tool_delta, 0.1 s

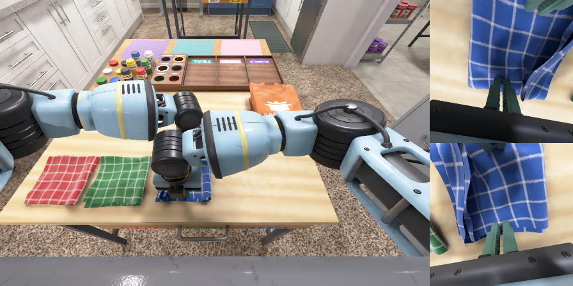R -90 490 190, -2 100 1, 100 2 0, 7. L -72 492 312, -2 100 0, -100 -2 0, 7. Base. Head 0 53. Camera 1268, 0 80 60, 100 0 0

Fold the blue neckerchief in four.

R499500506500500500513 L500501506500500500509
